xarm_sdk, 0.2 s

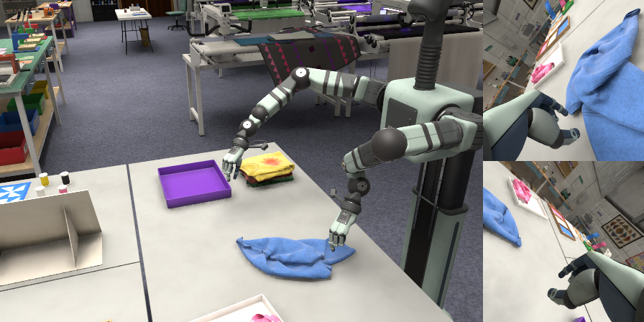R 654 -246 163, 17 12 -98, 79 57 21, 13, tips 13 21 104, 13 58 106, 5 36 63, -8 33 56. L 434 148 73, 0 0 -100, -85 -53 0, 16, tips 12 -19 104, 13 -60 105, 6 -36 62, -8 -34 55. Base. Camera 1043 1065 893, -28 -86 -44, -95 32 -3
right.set_servo_cartesian([653.9, -246.1, 162.8, 167.9, 0.1, 125.9])
right.set_gripper_position(142)
right.move_thumb(12.6, 21.0, 104.3)
right.move_index(12.5, 57.6, 105.5)
right.move_middle(5.3, 36.4, 62.7)
right.move_ring(-8.3, 33.4, 55.7)
left.set_servo_cartesian([434.1, 147.5, 72.7, -179.9, 0.0, -57.8])
left.set_gripper_position(171)
left.move_thumb(12.4, -19.3, 104.3)
left.move_index(12.6, -59.8, 105.5)
left.move_middle(5.6, -36.3, 62.0)
left.move_ring(-8.3, -33.6, 55.4)
base.move(0.0, 0.0, 0.0)

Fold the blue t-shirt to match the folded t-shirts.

right.set_servo_cartesian([654.0, -246.0, 163.1, 167.9, 0.2, 125.9])
right.set_gripper_position(144)
right.move_thumb(12.7, 20.8, 104.3)
right.move_index(12.3, 57.8, 105.5)
right.move_ring(-8.3, 33.4, 55.8)
left.set_servo_cartesian([431.6, 143.3, 59.2, -179.9, 0.1, -50.3])
left.set_gripper_position(179)
left.move_thumb(12.4, -18.3, 104.3)
left.move_index(12.5, -60.4, 105.5)
left.move_middle(5.5, -36.3, 62.0)
left.move_ring(-8.3, -33.6, 55.5)
